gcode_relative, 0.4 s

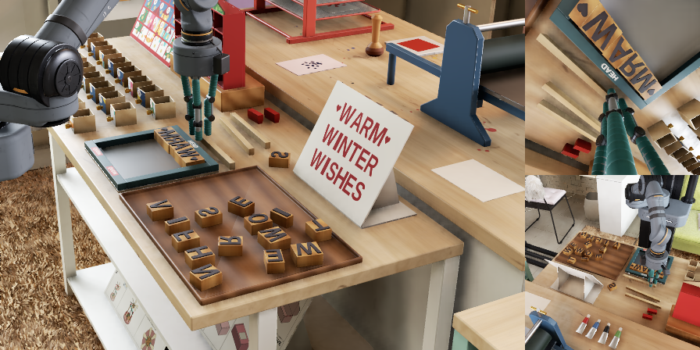R 545 133 24, 1 1 -100, -100 1 -1, 21. Base. Camera -115 -1456 766, 41 80 -44, 89 -45 1

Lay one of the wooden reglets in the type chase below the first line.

G91 G1 X-0.3 Y-0.6 Z12.4 A0.0 B0.0 C0.0 S10.8
